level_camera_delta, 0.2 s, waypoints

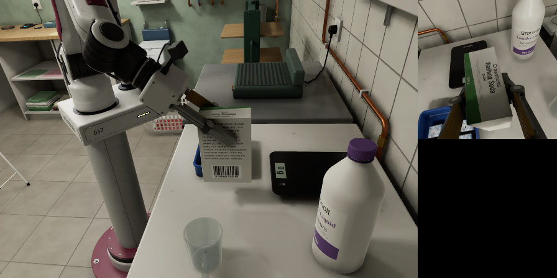R 15 308 524, 77 63 -11, -14 0 -99, 49. Camera 1338, -4 53 85, 100 7 0

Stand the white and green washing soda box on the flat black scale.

R546499510500500500490
